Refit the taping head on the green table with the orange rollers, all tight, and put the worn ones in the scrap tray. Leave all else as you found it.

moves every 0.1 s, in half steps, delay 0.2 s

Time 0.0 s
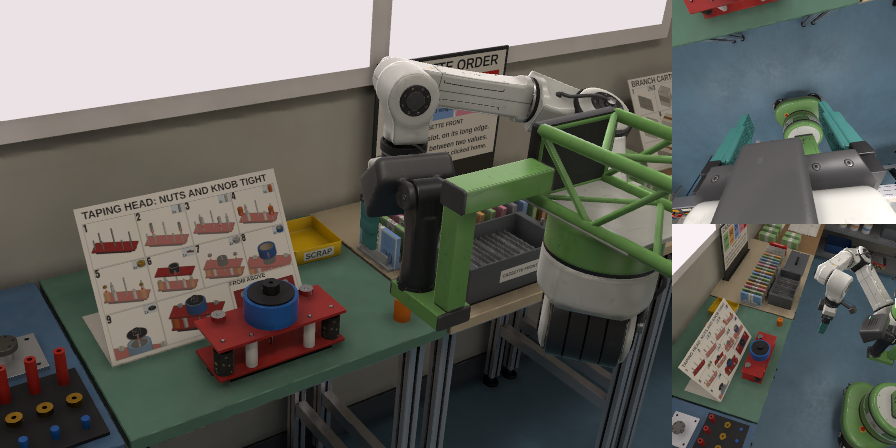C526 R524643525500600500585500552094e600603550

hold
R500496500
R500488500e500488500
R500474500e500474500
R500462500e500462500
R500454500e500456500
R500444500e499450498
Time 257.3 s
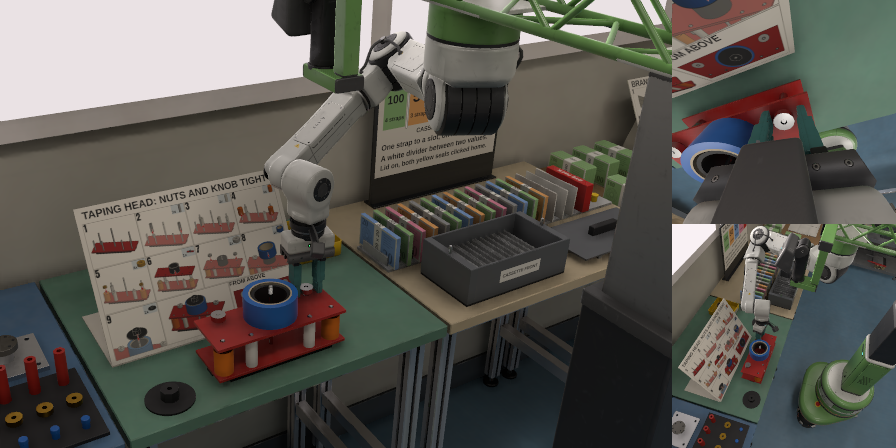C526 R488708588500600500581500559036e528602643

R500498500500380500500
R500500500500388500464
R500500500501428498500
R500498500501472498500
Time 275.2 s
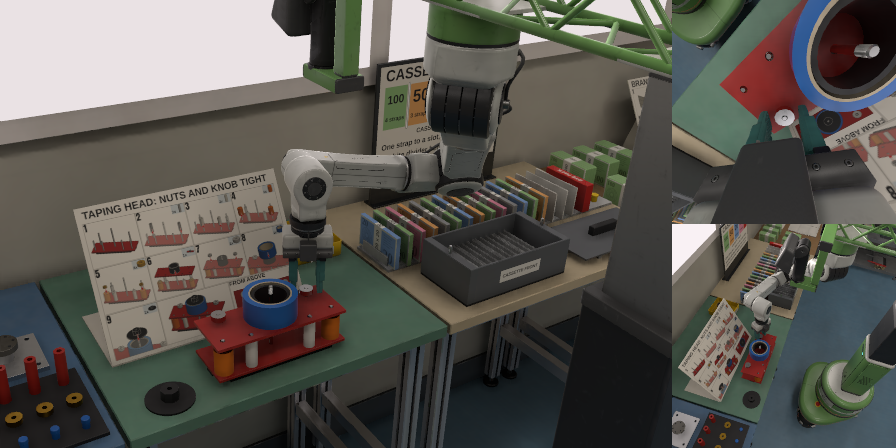C526 R488704588500600500400500494040e561650627

R491430489500490500500e453426545
R476450475500474500500e435444530
R457468460498454499500
R438488442498434499500
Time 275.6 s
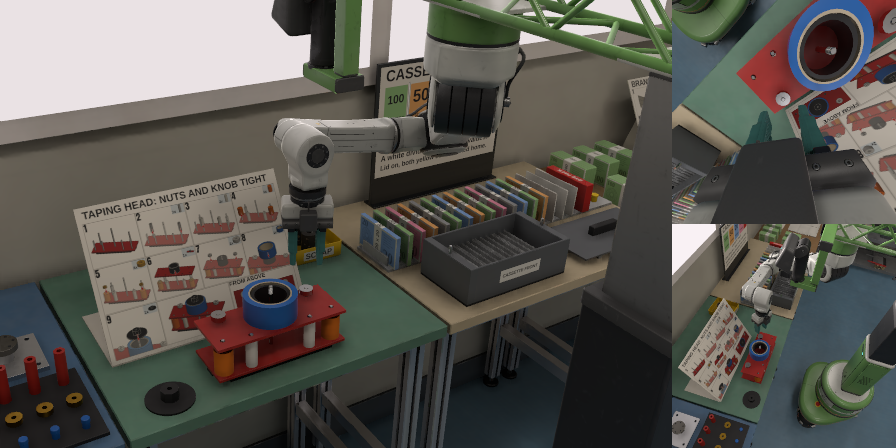C526 R487687587500600501401500489049e550634637

R424504427500418500500
R414520417500406500500
R409528414499400502500
R408536412499398502500
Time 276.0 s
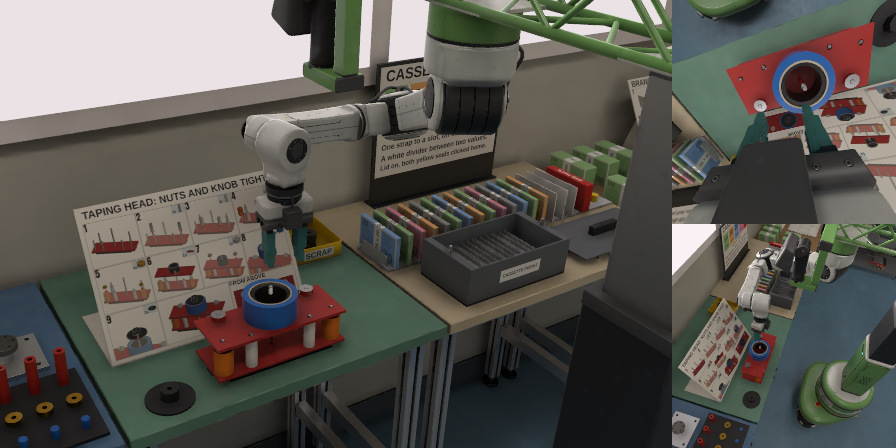C526 R473686574500600500419501441050e523630635

R408540412499398502500
R409546414499400502500
R413550416499404502500
R416554421500408503500e414510417
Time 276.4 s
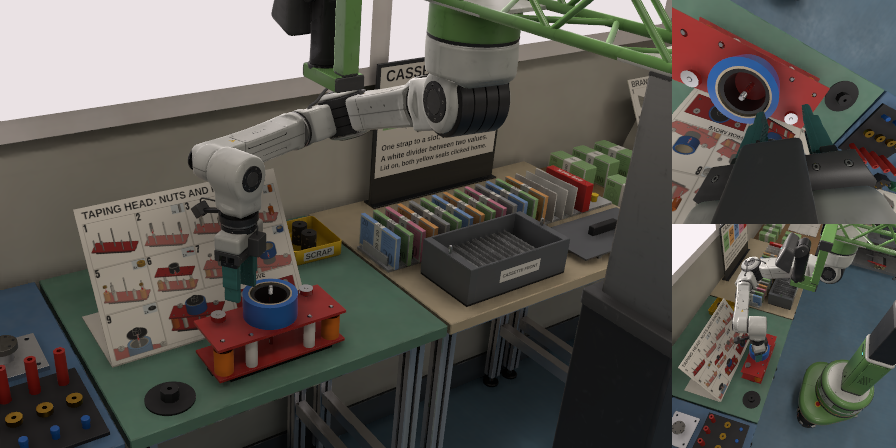C526 R454694556501600500479500402050e497627622

R423558428500416503500e429514417
R434562438499428502500
R445564449499440502500
R459566464499456502500
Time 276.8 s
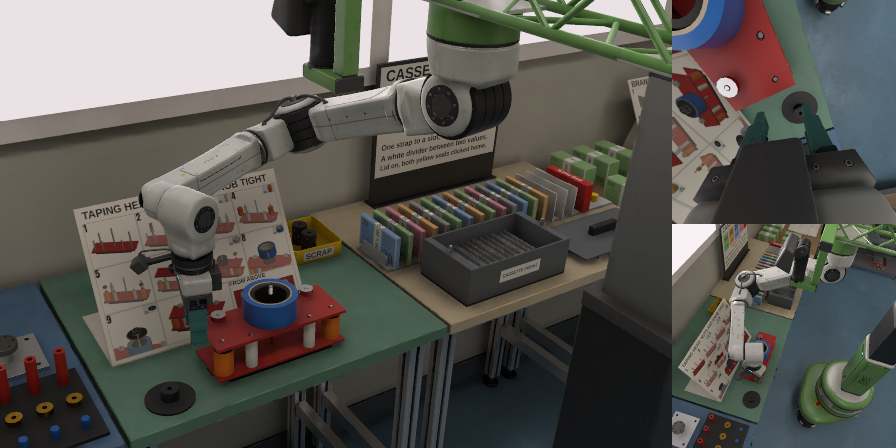C526 R437705540500600500542500409050e480629605

R473566476499470502500
R485556490499484502500
R494542498
R499524502502498501500
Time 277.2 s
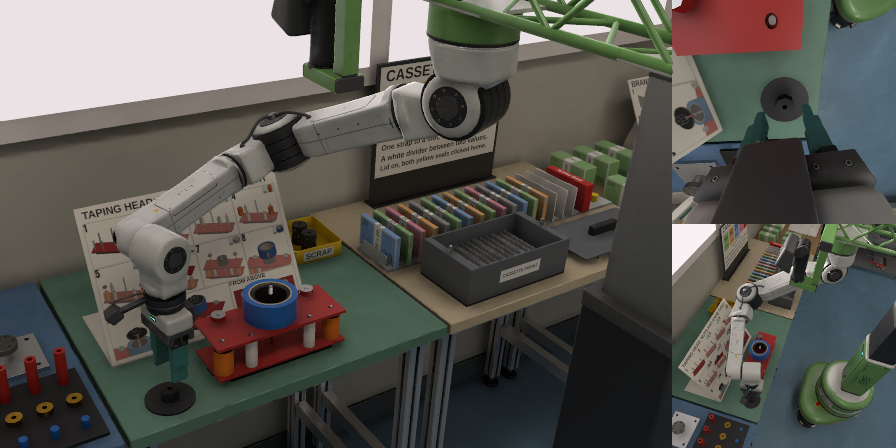C526 R430718532500600500566500425050e476634595

hold
hold
hold
hold
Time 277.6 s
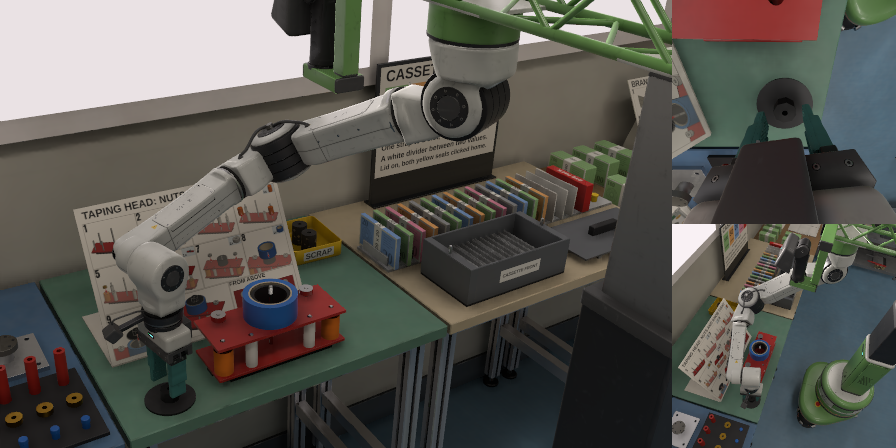C526 R429723532500600500568500426050e476635593

R503510500
R504522501
R503526500
R500520500500502500460
R500514500499500502460
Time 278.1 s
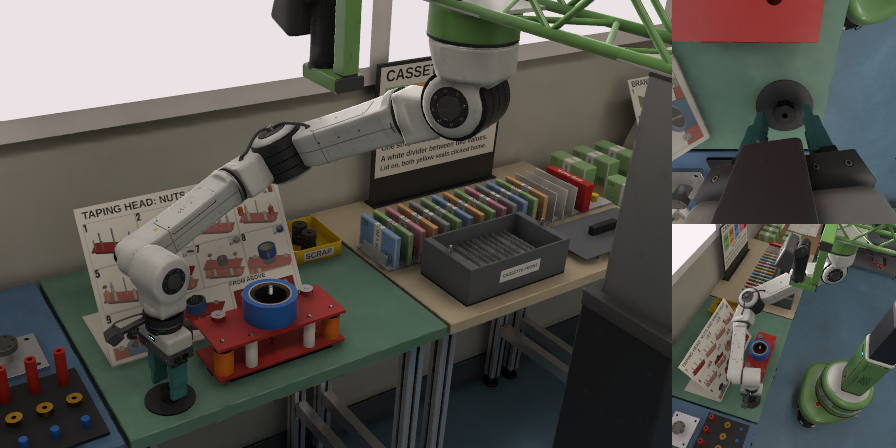C526 R430726532500600500568500426050e477637593

R500508500499500502460
hold
hold
R500500500500500500460
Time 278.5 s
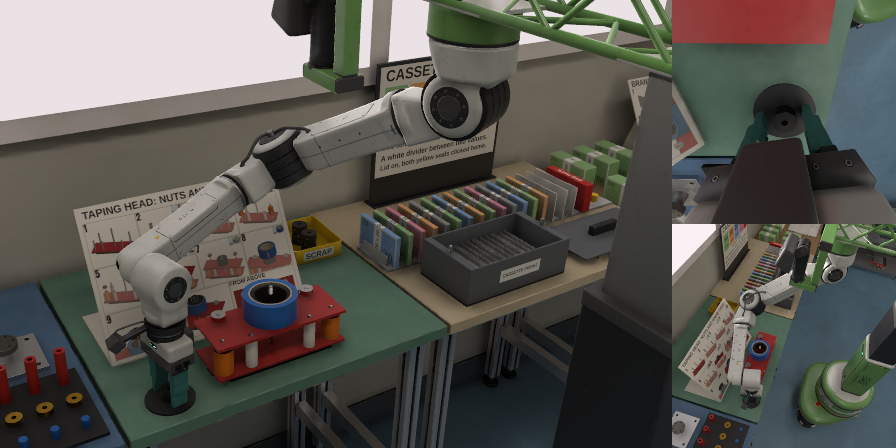C526 R429728532499600500567500426045e477638592

hold
hold
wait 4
R502486501
R502468501
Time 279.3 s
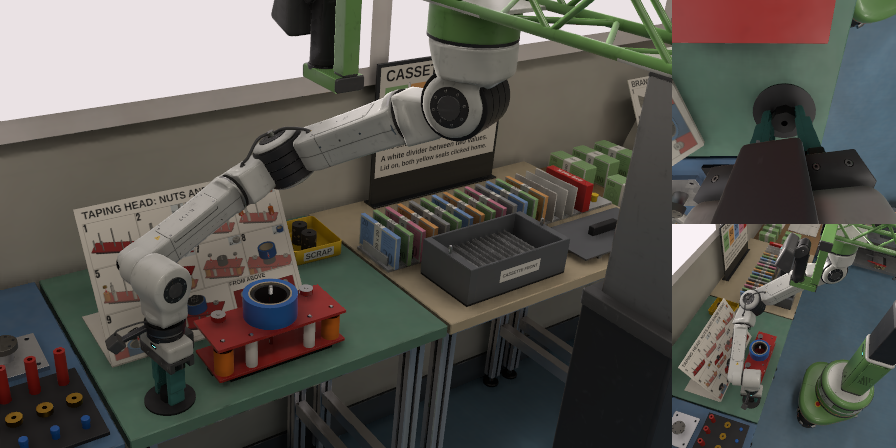C526 R429728532499600500567500426032e477638592

R500440500
R500422500500498500500
R507420505501488498500
R515432510500474497500
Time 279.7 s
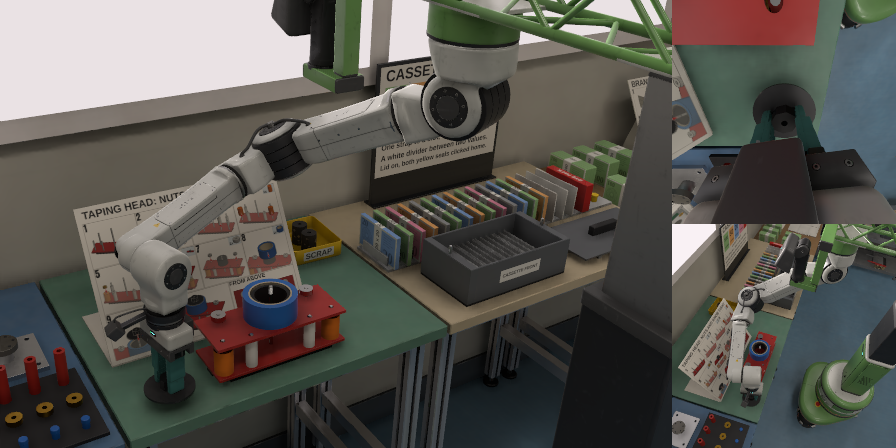C526 R430717532499600500568501426032e476632596

R528440522498448499500
R539446535500424500500
R548452544500406500500e524458556
R554458545501398498500
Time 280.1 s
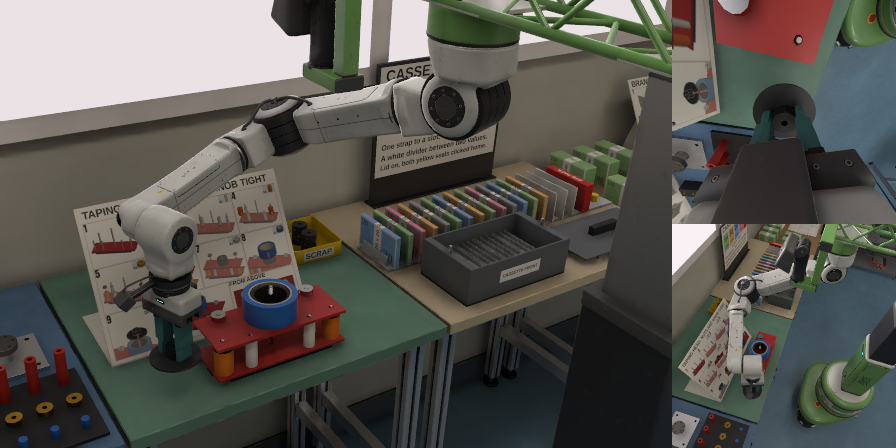C526 R435704537499600500589501454032e478623604

R557464548501394498500
R555464547501392498500
R554464548500390500500
R554464548500392500500
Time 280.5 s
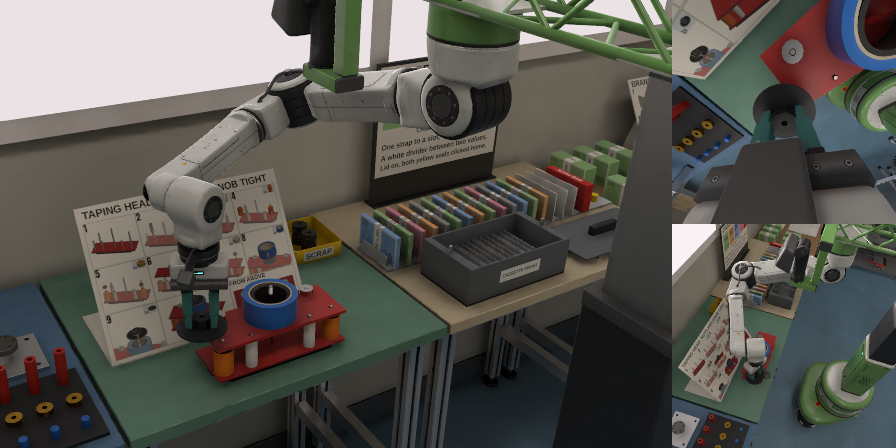C526 R446696547499600500596500528032e484613616

R556466549501392498500
R556466549501392498500
R556464549500390500500e552448544
R554466548500392500500e554452541
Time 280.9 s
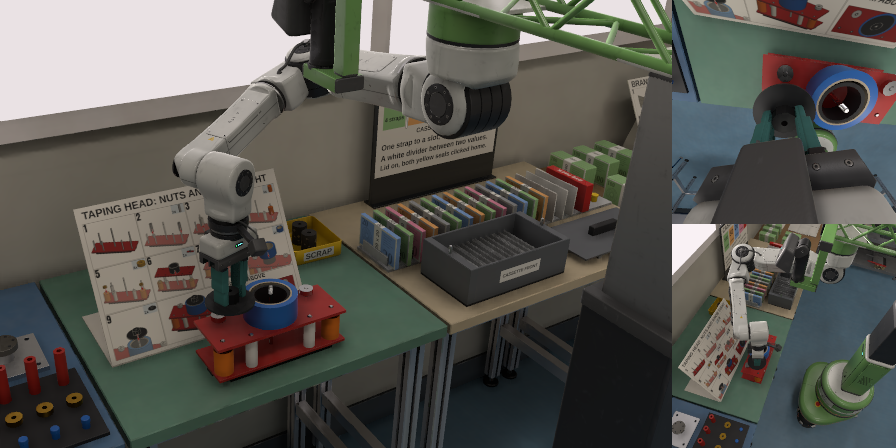C526 R458689557500600500548500588032e492601626

R554474545501396498500
R549486542501402498500
R537504534500422500500
R525520523500448500500
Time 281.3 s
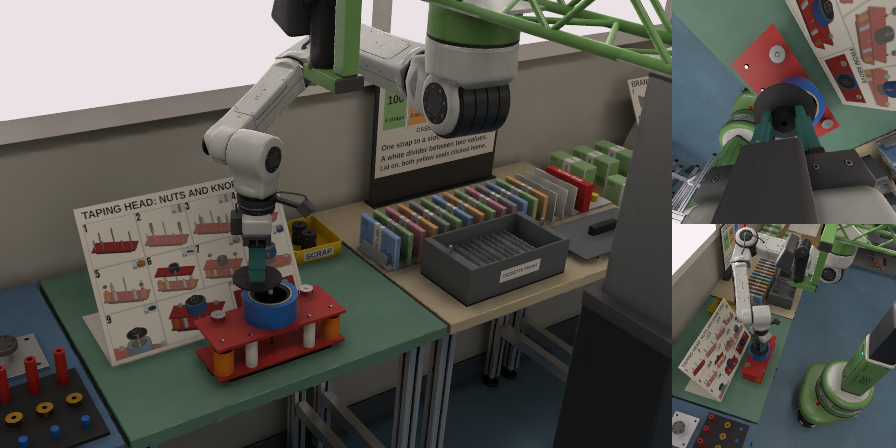C526 R469684566500600500475500597032e503592634

R515526510500472500500
R508526503
R502520501
R500510500
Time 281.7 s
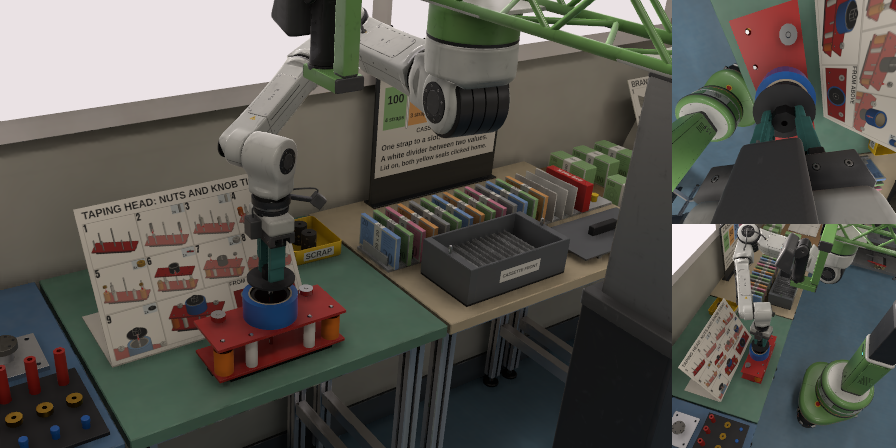C526 R472689570500600499452500588032e506592635

R498504499
hold
R500500500
hold
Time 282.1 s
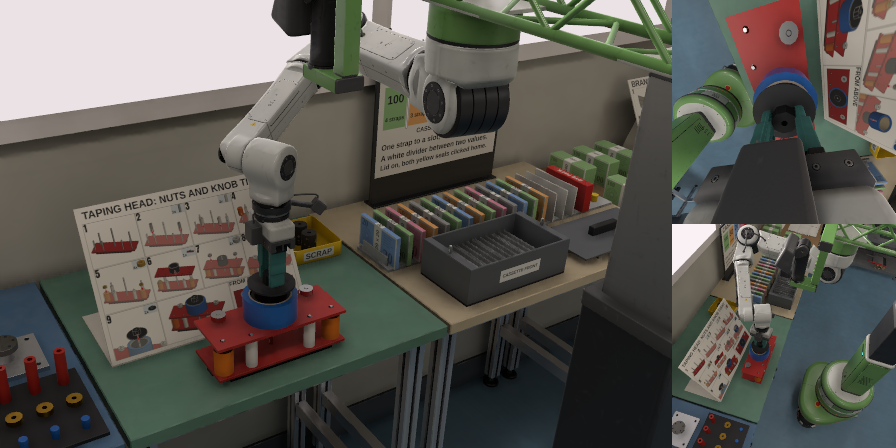C526 R472690570500600499452500588032e506594635

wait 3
R498502499502498501500
R498506499
R500508500
R500510500
R500510500
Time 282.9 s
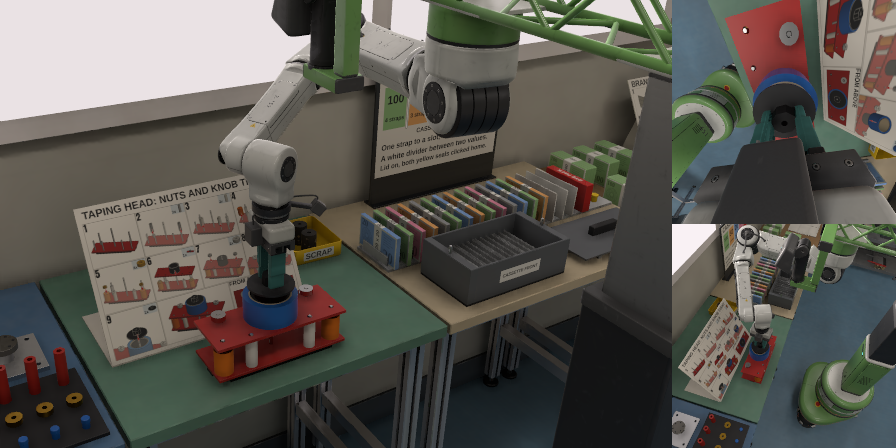C526 R472691570499600500451500587032e505594635

R500510500
R501510498
R501508498
R500504500
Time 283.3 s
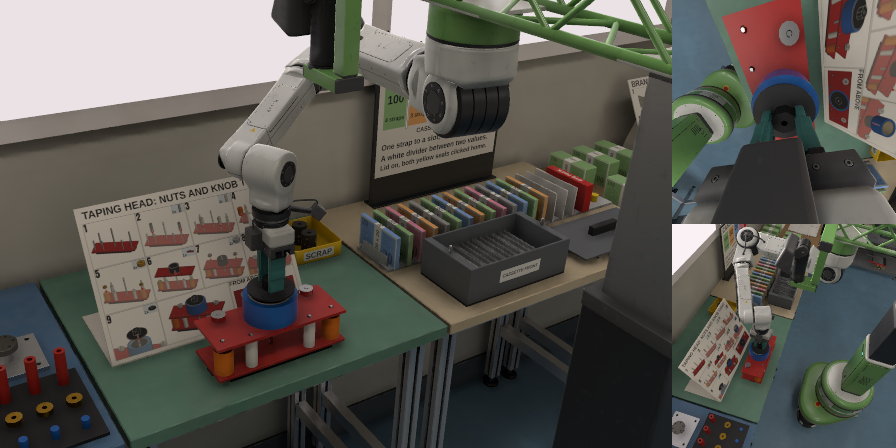C526 R472693570499600500451500587032e505596635

R500502500500500500500
hold
hold
R502502501500548500500
R502502501500594500500
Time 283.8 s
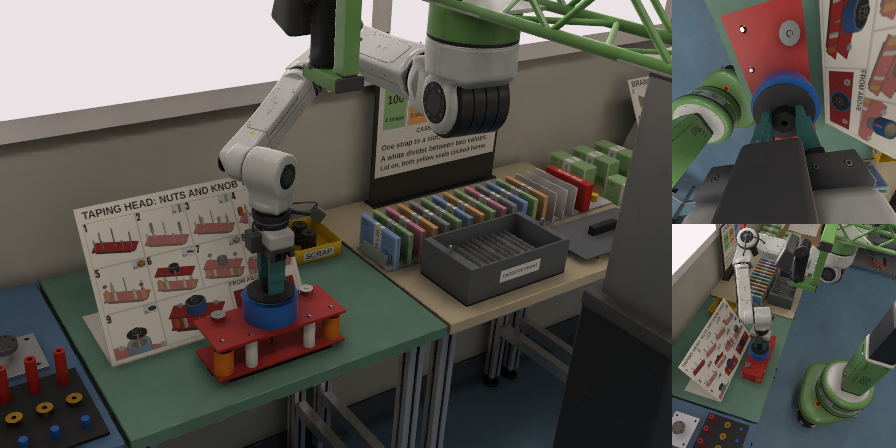C526 R472694569500600500452500587032e505596635

R500502500500616500500
R500502500500618500500e526550509
R500502500498618499500
R502502501498618499500
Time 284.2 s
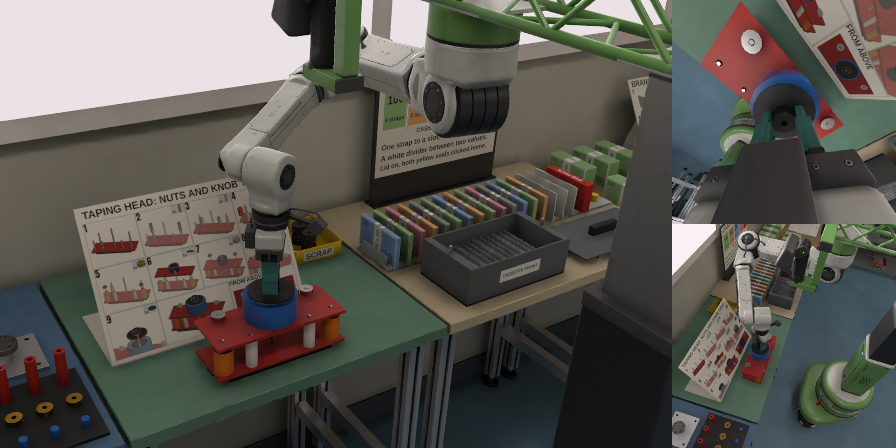C526 R472694569500600500523500597032e508603636

R502502501500618500500
R500502500499620502500
R500502500499620502500e532552503
R500502500499618502500
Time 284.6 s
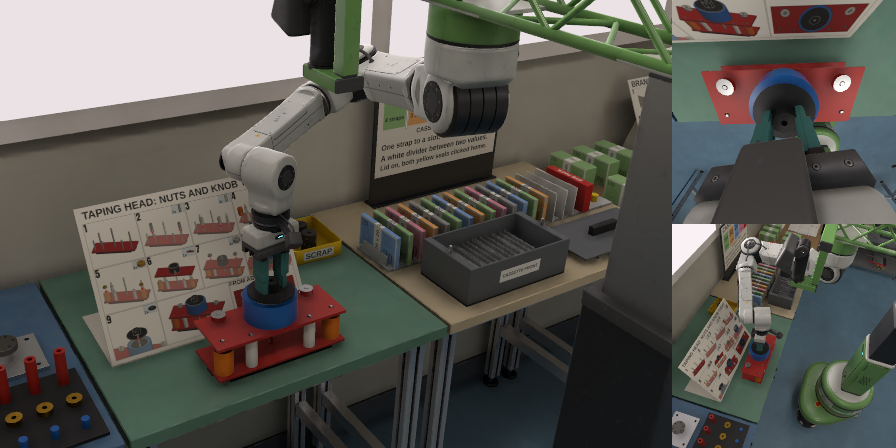C526 R472694569500600501588500547032e513612637

R502502501499618502500e534558497
R502502501499618502500
R502502501499618502500
R500502500499618502500e534560487
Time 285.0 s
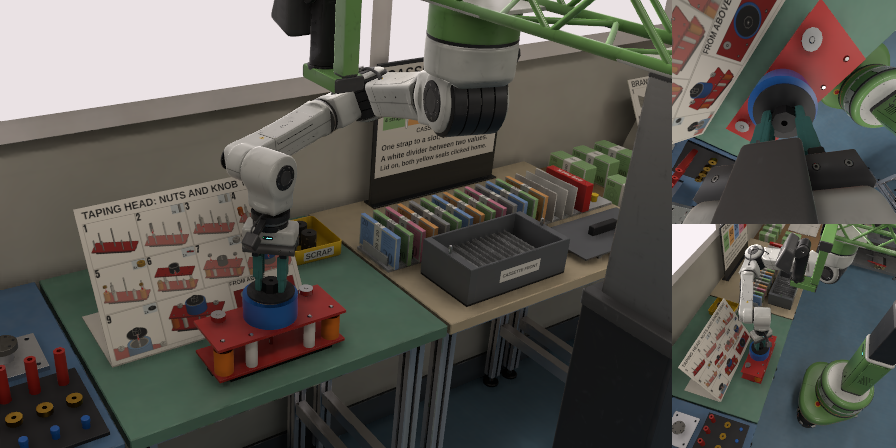C526 R472694569500600500594500466032e519624636

R502502501499620502500
R502502501499620502500
R502502501500618500500e532566476
R502500501500618500500
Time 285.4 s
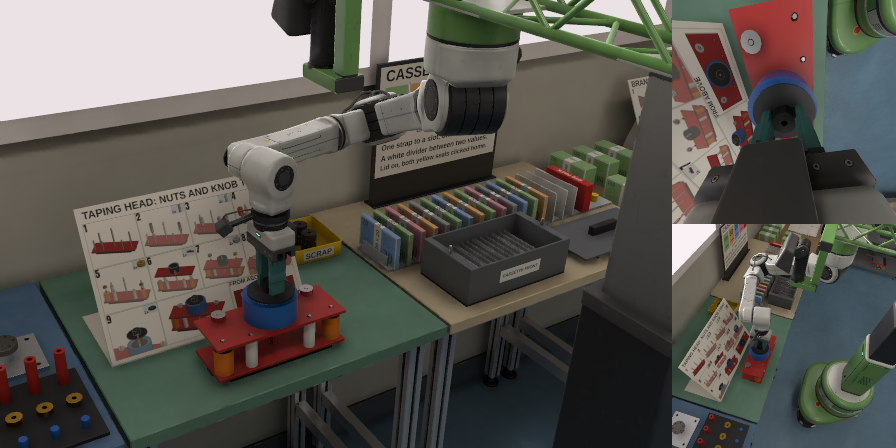C526 R472694569500600500536500407032e525635633

R502500501500620500500
R502500501500620500500e529566462
R502500501500618500500
R502500501500616500500
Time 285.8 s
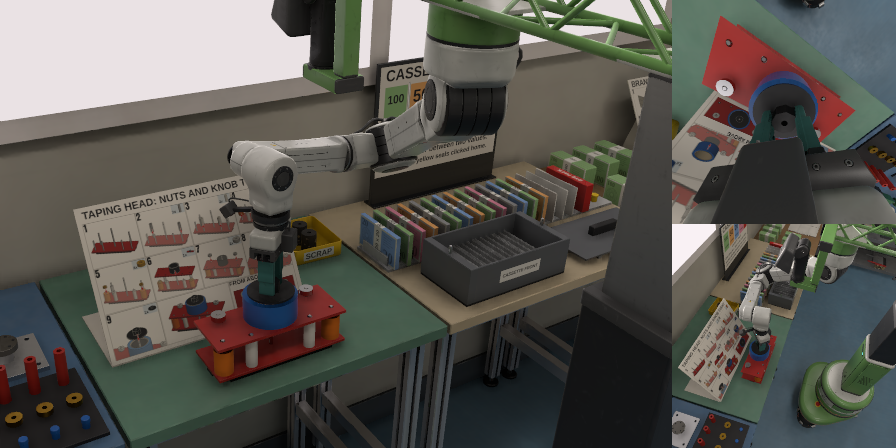C526 R472694569500600500454500411032e530649626

R502500501500612500500e518540468
R502500501500610500500e508518486
R502500501500608500500e503504495
R502502501500606500510e506510492
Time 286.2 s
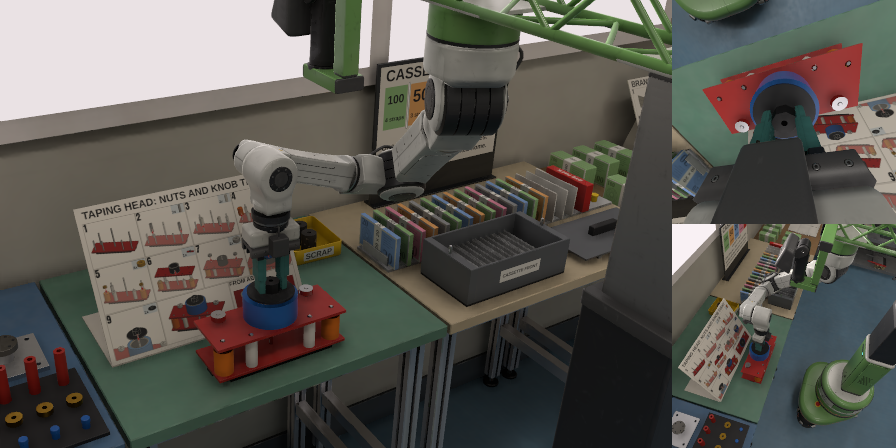C526 R472694569500600500404500473032e534657620

R502502501500580500500
R502502501500538500500
hold
R500502500500500500500
